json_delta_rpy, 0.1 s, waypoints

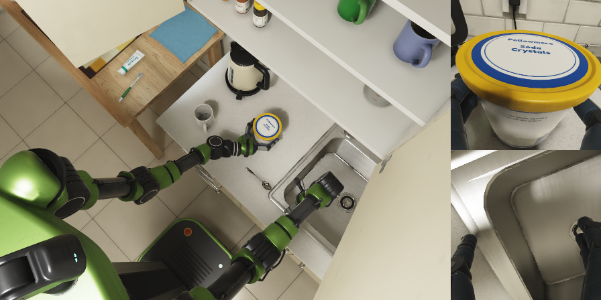R 599 -223 33, 7 5 -100, 97 -25 6, 126, tips 0 -75 146, 12 74 147, -12 74 147. L 710 76 58, 96 -8 -27, -9 -100 0, 96, tips 0 57 145, 12 -57 147, -12 -56 147. Camera 289 -221 1489, 16 24 -96, 70 -71 -6

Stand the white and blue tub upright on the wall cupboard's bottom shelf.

{"right": {"position": {"x": 0.0, "y": 0.3, "z": 0.3}, "rotation": {"roll": 0.0, "pitch": -0.1, "yaw": 0.0}}, "left": {"position": {"x": -1.0, "y": 0.7, "z": 43.7}, "rotation": {"roll": -0.1, "pitch": -0.1, "yaw": -0.1}, "grip": 0.64, "thumb": {"thumb_x": 0.0, "thumb_y": -31.2, "thumb_z": -1.6}, "index": {"index_x": 0.0, "index_y": 27.6, "index_z": -1.0}, "middle": {"middle_x": 0.0, "middle_y": 26.7, "middle_z": -0.9}}}
